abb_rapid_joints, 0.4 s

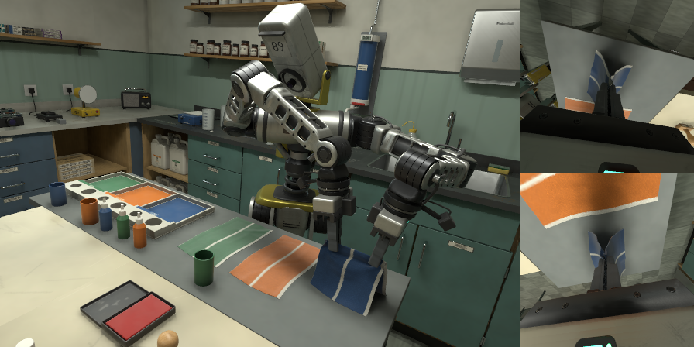R joints 123 -14 -135 70 -33 52 171, 475 101 100, 8 15 -98, -89 45 0, 2. L joints 83 36 -74 77 91 -98 -76, 516 183 101, -8 -16 -98, 89 -45 0, 2. Torso joints 431. Base. Camera 1139 2 466, -94 -11 -31, -14 99 7
T_ROB_R: MoveAbsJ [122.6,-13.6,-135.3,70.2,-33.1,52.0,170.9], vmax, fine, tool0;
T_ROB_R: g_MoveTo 2.4;
T_ROB_L: MoveAbsJ [82.7,35.8,-73.6,76.8,91.4,-98.0,-75.7], vmax, fine, tool0;
T_ROB_L: g_MoveTo 2.2;
Set_torso [430.5];
Set_base [0.0,0.0,0.0];

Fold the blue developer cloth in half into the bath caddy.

T_ROB_R: MoveAbsJ [125.9,-12.5,-133.1,69.0,-31.7,56.7,170.2], vmax, fine, tool0;
T_ROB_R: g_MoveTo 0.0;
T_ROB_L: MoveAbsJ [86.0,35.0,-72.0,75.8,92.9,-102.1,-75.1], vmax, fine, tool0;
T_ROB_L: g_MoveTo 0.0;
Set_base [-0.2,0.0,0.0];
